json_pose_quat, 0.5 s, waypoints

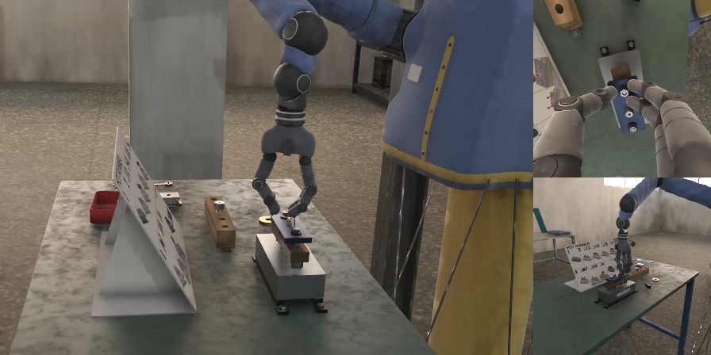R 621 185 156, 0 0 -100, -89 46 0, 16, tips 0 -20 177, 15 18 178, -15 18 178. Base. Camera 1184 1355 604, -39 -88 -29, -92 39 5
{"arm": {"position": [0.621, 0.185, 0.156], "rotation": [0.002, -0.520, 0.854, 0.001], "gripper": 0.016, "thumb": [0.000, -0.020, 0.177], "index": [0.015, 0.018, 0.178], "middle": [-0.015, 0.018, 0.178]}, "base": [0.000, 0.000, 0.000]}

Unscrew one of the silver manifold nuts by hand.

{"arm": {"position": [0.619, 0.184, 0.156], "rotation": [0.002, -0.051, 0.999, 0.003], "index": [0.015, 0.017, 0.177]}}
